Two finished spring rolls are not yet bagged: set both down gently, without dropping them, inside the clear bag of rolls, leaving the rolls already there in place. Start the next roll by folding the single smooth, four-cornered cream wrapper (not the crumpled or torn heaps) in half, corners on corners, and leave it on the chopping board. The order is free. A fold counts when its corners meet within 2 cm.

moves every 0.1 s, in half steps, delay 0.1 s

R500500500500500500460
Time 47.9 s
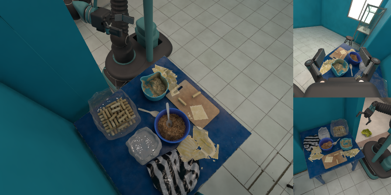C566 R481608370593507463466469411096e463603481

R510504507503496503460
R528512519506492508460
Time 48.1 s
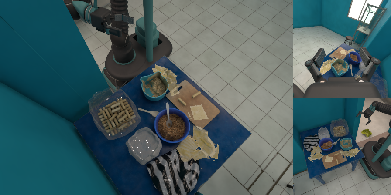C566 R481608371593508464467470410096e462603482

R547520524511486514500
R562526523513480519500
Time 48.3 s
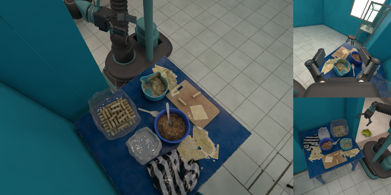C566 R486610373594513468473472408092e461603483

R567532512517478522460
R565534500517478526461
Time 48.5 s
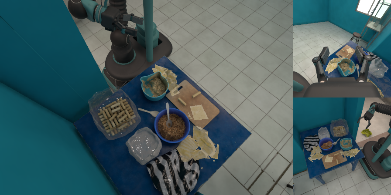C566 R493613375595522477482475405056e456603483

R560536487517478528500
R559536478517478528500
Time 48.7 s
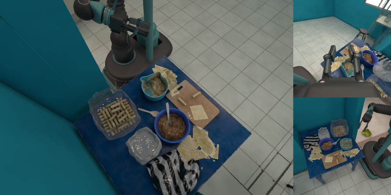C566 R499617374593532486492480402037e452601478

R559538471517480528500
R558538467514482529500
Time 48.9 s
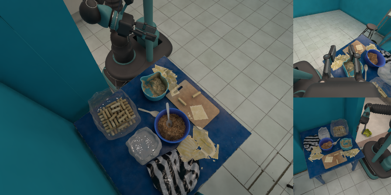C566 R506621371591542495501485401038e449599471

R556538460514482531500
R555538456513484533500
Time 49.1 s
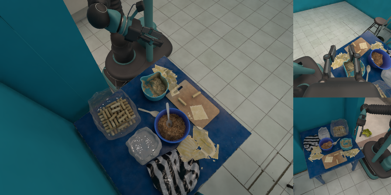C566 R512625367585552503509490401038e448598461

R554540451511486534500
R555540449509486534500
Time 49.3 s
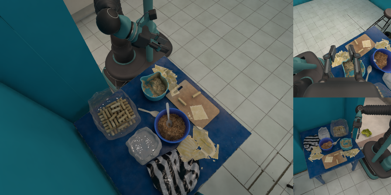C566 R517629362578562509515496401038e450597451

R554540445507488533500
R553540441506490535500
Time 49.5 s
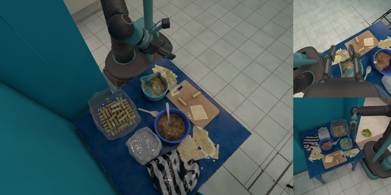C566 R523633357569571515520501402038e453598440

R554540439504492537500
R555542435501494538500
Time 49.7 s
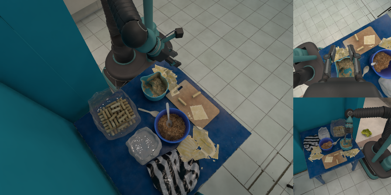C566 R529637350558579518523506403038e458600429

R555544435497494537500
R555544433496496536500
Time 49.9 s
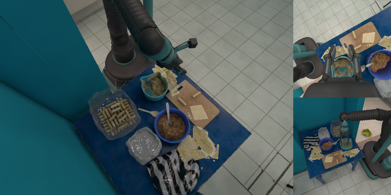C566 R534642343546587519524508403037e465603418

R558544432492498535500
R558544430489500536500
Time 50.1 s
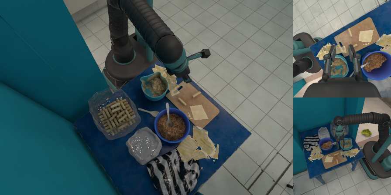C566 R540646336534592517524509403038e473608409

R561546428487502536500
R561546428484504533500
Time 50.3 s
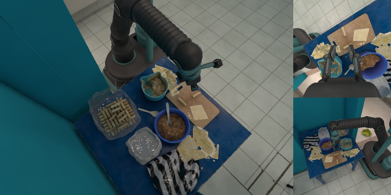C566 R545650331524596514523509403037e478611405

R556556431483504530500
R550570438484504526500
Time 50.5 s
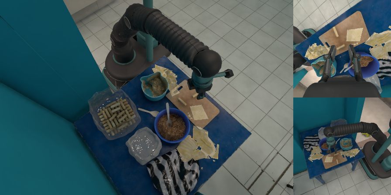C566 R553656322511599507520505402037e491624393

R539584453487504521500
R523590471490502512500
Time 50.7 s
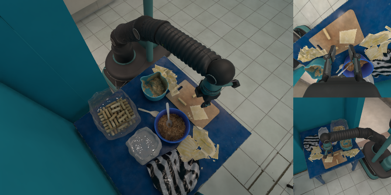C566 R557665316502600502518502402038e498632388

R508580486494502505500
R501560496498500501500
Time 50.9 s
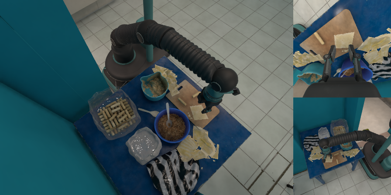C566 R558674315500600501518500402038e499632389

R500534500
R499514502
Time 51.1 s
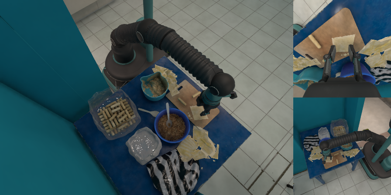C566 R558679314500600500518500402038e498632389

hold
hold
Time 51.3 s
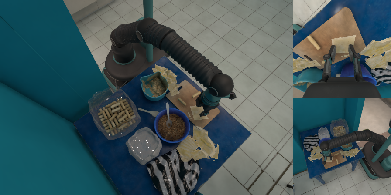C566 R558679315500600500518500402038e498631389

R500502500
R497514497
R493528494
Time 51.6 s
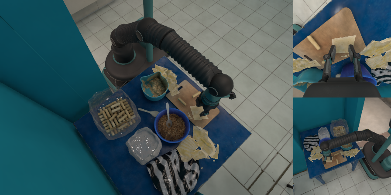C566 R558679314500600500518500402038e498631389

R493530494
R497522497
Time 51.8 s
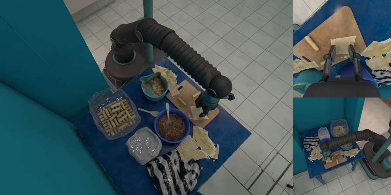C566 R558683314500600500518500402037e498631389

hold
R500504500500502500492
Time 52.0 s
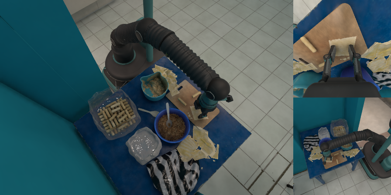C566 R557684314500600500518500402038e498631389

hold
R500504500500500500490
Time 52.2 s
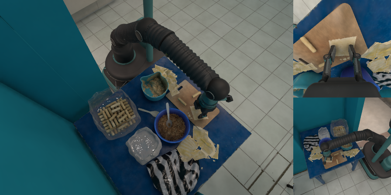C566 R557684313500600500517500402038e498631389

hold
hold
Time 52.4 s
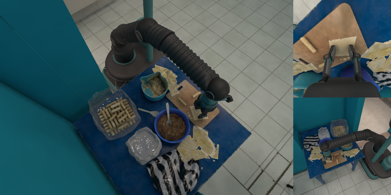C566 R557684313500600500518500402035e498631389

R500504500500500500490
R500504500500500500490
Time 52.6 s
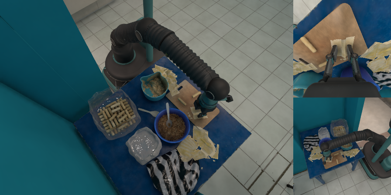C566 R557684314500600500518500402025e498631389

R500506500500500500490
hold
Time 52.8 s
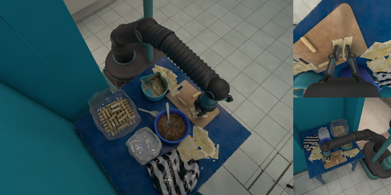C566 R557684313500600500518500402016e498631389

hold
hold
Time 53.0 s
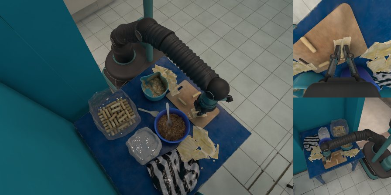C566 R557684313500600500518500402010e498631389

hold
R500504500
R500496500
R500488500500500500540
R500488500500500500540
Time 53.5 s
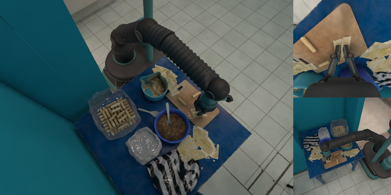C566 R557683313500600500518500402010e498631389

R500494500500500500540
R500498500500500500540
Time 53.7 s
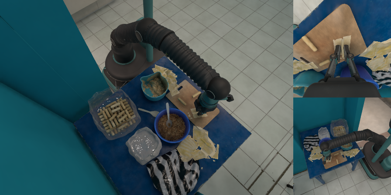C566 R558683313500600500518500402010e498631389

R499498502500500500540
R499498502500500500540
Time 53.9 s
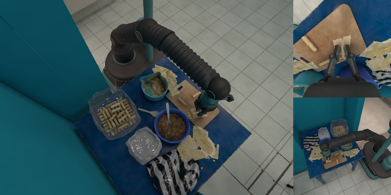C566 R557682313500600500518500402031e498631389

R500500500500500500535
hold
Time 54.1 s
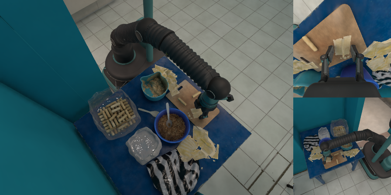C566 R558682313500600500518500402052e498631389

hold
hold
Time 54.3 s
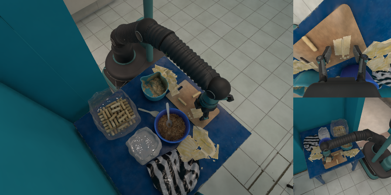C566 R558683313500600500518500402066e498631389

hold
R499508502
R499518502
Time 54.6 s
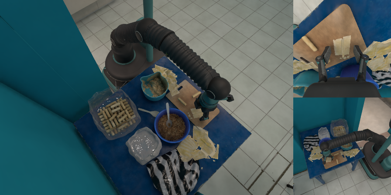C566 R558683313500600500518500402066e498631389

R500518500
R500512500
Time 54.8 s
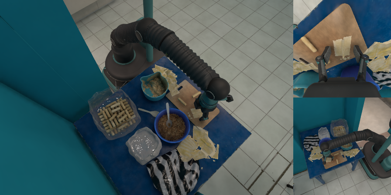C566 R557685314500600500518500402066e498631389

hold
hold
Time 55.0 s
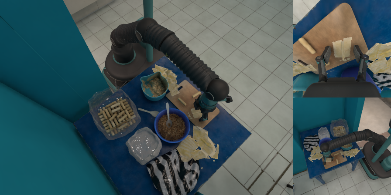C566 R558686313500600500518500402066e498631389

R498500499500500500490
R498498499500500500490
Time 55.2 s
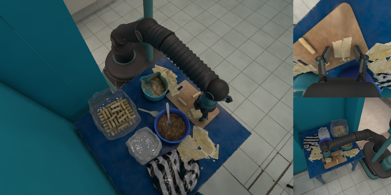C566 R558686313500600500518500402066e498631389

R500496500500500500482
R500496500500500500473
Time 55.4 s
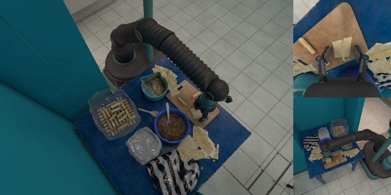C566 R557686313500600500518500402066e498631389

R500496500
R500500500500500500483
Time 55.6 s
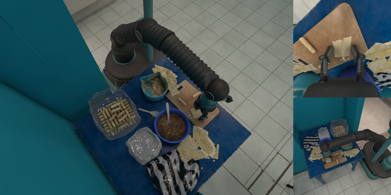C566 R557685313500600500518500402040e498631389

hold
R500500500500500500490
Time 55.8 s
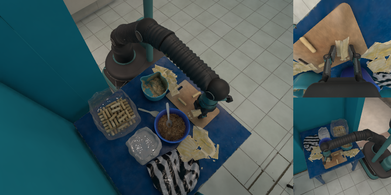C566 R557684313500600500518500402030e498631389

R500502500
R500502500500500500490
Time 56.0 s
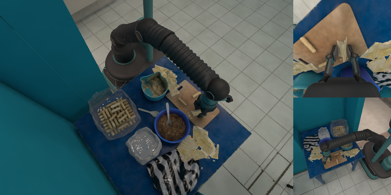C566 R557684313500600500518500402022e498631389

hold
R500502500500500500492
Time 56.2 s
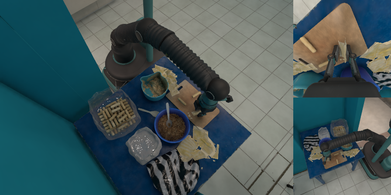C566 R557684313500600500518500402015e498631389

hold
R499502502500500500497
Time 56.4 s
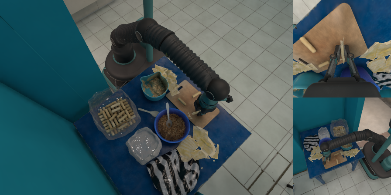C566 R557685313500600500518500402005e498631389

hold
R500502500500500500505
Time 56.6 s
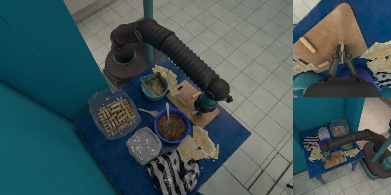C566 R557685313500600500518500402002e498631389

R500502500500500500497
R500502500498500499500
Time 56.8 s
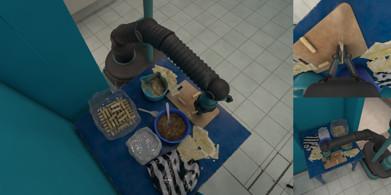C566 R557685313500600500518500402002e498631389

R500496500484500497500
R500488500470500495500
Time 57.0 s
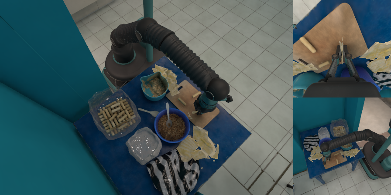C566 R557685313500600499518498402004e497629391

R499486502462500495500
R499486504461500492505
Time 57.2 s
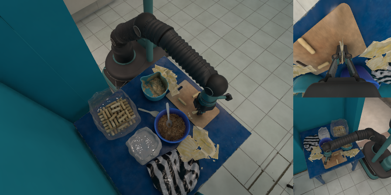C566 R558684313502599487518486402002e494623397

R499488504461500492500
R499488504461500492500
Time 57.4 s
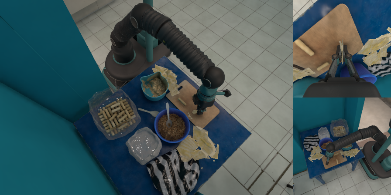C566 R557683314505596473517473405002e491617403

R499492504460500494500
R499492504462500493497
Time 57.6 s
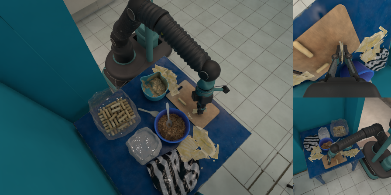C566 R557682314507591460516459410004e488613409

R499492504462500493500
R499494504464500494520
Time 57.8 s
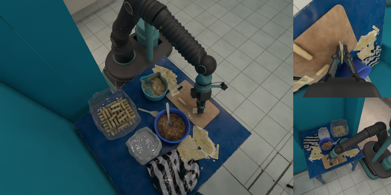C566 R557681314509585448515447416004e486610413

R501496504476498497500
hold
